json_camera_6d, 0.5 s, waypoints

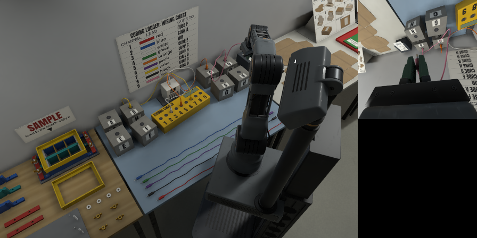R 340 -314 1355, 4 24 97, -93 35 -5, 11. Base. Camera 1242, -4 -62 -78
{"arm": {"position": [0.340, -0.314, 1.355], "rotation": [0.355, 0.903, -0.242, -0.934, 0.354, -0.046], "gripper": 0.011}, "base": [0.000, 0.000, 0.000]}

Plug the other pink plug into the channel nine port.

{"arm": {"position": [0.180, -0.395, 1.334], "rotation": [0.508, 0.859, -0.067, -0.823, 0.461, -0.331], "gripper": 0.000}, "base": [0.000, 0.000, 0.000]}
